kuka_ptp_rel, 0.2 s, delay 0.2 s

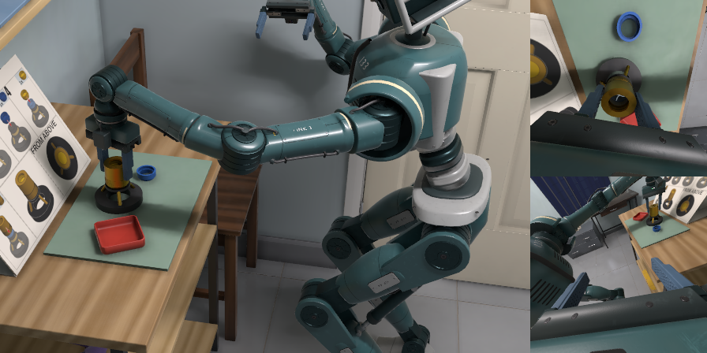R joints 48 31 -8 119 -69 92 -14, 362 -96 223, -8 92 -38, 99 4 -11, 110. L joints 92 46 -73 55 -99 105 -95, 570 416 90, 0 0 -100, -98 22 0, 53. Torso joints 254. Base. Camera -174 1726 1090, 25 -79 -56, -95 -31 2

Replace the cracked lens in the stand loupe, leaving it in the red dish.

L: PTP_REL {A1 -0.15, A2 0.01, A3 0.18, A4 0.07, A5 -0.13, A6 0.01, A7 4.96}
L: GRIP(39.1)
